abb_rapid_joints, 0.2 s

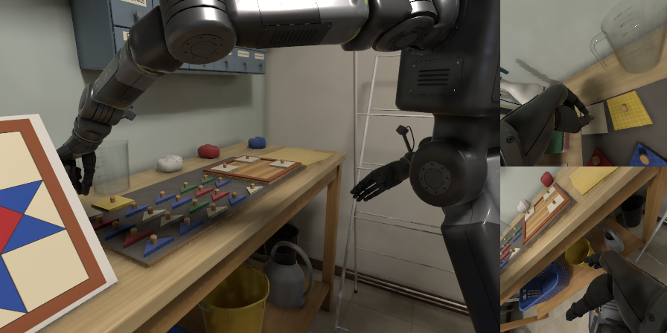R joints -16 26 -28 118 43 -45 57, 254 -8 -8, -21 87 -45, 91 0 -42, 96, tips 15 -12 123, 21 106 124, 4 106 125, -13 107 122, -28 104 102. L joints 61 85 -88 61 77 -33 40, 369 759 77, 0 0 -100, -65 -76 0, 0, tips 15 -41 124, 16 -55 125, 7 -43 70, -10 -40 62, -22 -40 56. Torso joints 396. Base. Camera -390 665 305, 88 -39 -26, -40 -91 -1
T_ROB_R: MoveAbsJ [-15.9,25.6,-28.2,117.7,42.7,-45.5,57.2], vmax, fine, tool0;
T_ROB_R: g_MoveTo 96.0;
T_ROB_R: Set_thumb [14.9,-12.0,123.1];
T_ROB_R: Set_index [21.1,105.7,124.2];
T_ROB_R: Set_middle [3.9,106.2,125.3];
T_ROB_R: Set_ring [-12.6,106.7,121.6];
T_ROB_R: Set_little [-28.2,104.4,102.2];
T_ROB_L: MoveAbsJ [60.7,85.0,-88.2,60.8,76.9,-32.6,39.6], vmax, fine, tool0;
T_ROB_L: g_MoveTo 0.0;
T_ROB_L: Set_thumb [15.1,-40.8,124.0];
T_ROB_L: Set_index [16.4,-54.9,124.8];
T_ROB_L: Set_middle [6.7,-43.1,69.7];
T_ROB_L: Set_ring [-10.2,-40.4,62.0];
T_ROB_L: Set_little [-21.6,-39.9,55.9];
Set_torso [396.5];
Set_base [0.0,0.0,0.0];

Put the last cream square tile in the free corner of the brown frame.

T_ROB_R: MoveAbsJ [-16.0,25.6,-28.1,117.7,42.8,-45.4,57.2], vmax, fine, tool0;
T_ROB_L: MoveAbsJ [59.4,83.5,-88.6,56.5,81.4,-30.6,35.2], vmax, fine, tool0;
T_ROB_L: Set_thumb [15.2,-42.7,124.6];
T_ROB_L: Set_index [16.5,-52.9,125.8];
T_ROB_L: Set_middle [6.6,-43.4,74.7];
T_ROB_L: Set_ring [-10.3,-39.8,66.0];
T_ROB_L: Set_little [-20.7,-39.3,59.3];
Set_base [0.0,-0.1,0.0];
